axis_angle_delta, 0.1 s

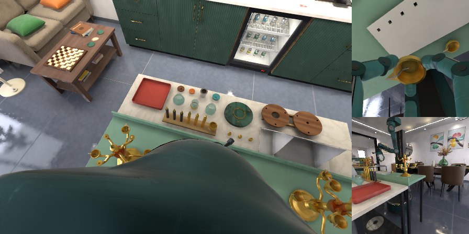R 264 -96 989, -11 2 -99, -88 -46 9, 40, tips 0 -28 152, 23 13 152, -26 15 152. Base. Camera 91 18 1719, 44 13 -89, 28 -96 0

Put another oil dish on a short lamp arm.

position: 0.4 3.5 1.0; rotation: 0.13 -0.03 0.99 8.3; gripper: 2.5; thumb: 0.0 1.2 -0.4; index: -1.6 -0.6 -0.6; middle: 2.0 -0.7 -0.8
base: 0.0 0.0 0.0
